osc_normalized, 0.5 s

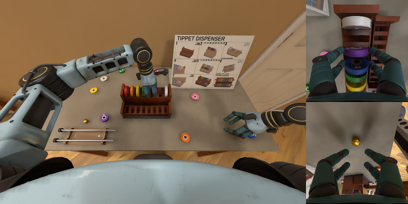R 285 -373 56, 15 40 -91, -94 35 0, 35, tips 19 -26 131, 19 25 131, -19 26 131, -19 -26 131. L 460 4 112, 1 -17 -99, -100 0 -1, 55, tips 19 35 131, 19 -36 132, -19 -35 131, -19 35 131. Base. Head 0 58. Camera 121 -2 539, 53 0 -85, 0 -100 0

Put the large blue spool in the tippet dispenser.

[0.000, 0.000, 0.000, 0.000, 0.000, 0.000, 0.37, 0.000, 0.000, 0.000, 0.000, 0.000, 0.000, 0.000, 0.000, 0.000, 0.000, 0.000, 0.000, 0.000, 0.000, 0.000, 0.000, 0.000, 0.000, -0.27, 0.000, 0.051, 0.000, 0.000, -0.059, -0.007, 0.000, -0.076, 0.005, 0.000, 0.078, 0.006, 0.000, 0.000, 0.000, 0.000, 0.000]
